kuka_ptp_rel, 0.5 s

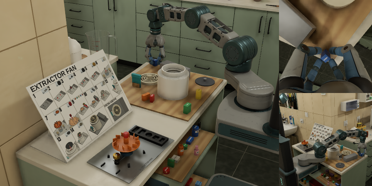R joints 47 -29 61 45 -1 74 -1, 678 -287 40, 0 0 -100, 96 -28 0, 36, tips 0 -27 157, 27 0 157, 0 27 157, -27 0 157. Torso joints 521. Base. Camera -175 1287 797, 46 -75 -47, -86 -51 -1

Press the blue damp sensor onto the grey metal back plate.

GRIP(17.6)
SET_thumb({thumb_x 0.0, thumb_y 9.9, thumb_z 0.1})
SET_index({index_x -9.4, index_y 0.0, index_z 0.1})
SET_middle({middle_x 0.0, middle_y -9.5, middle_z 0.1})
SET_ring({ring_x 7.5, ring_y 0.0, ring_z 0.1})
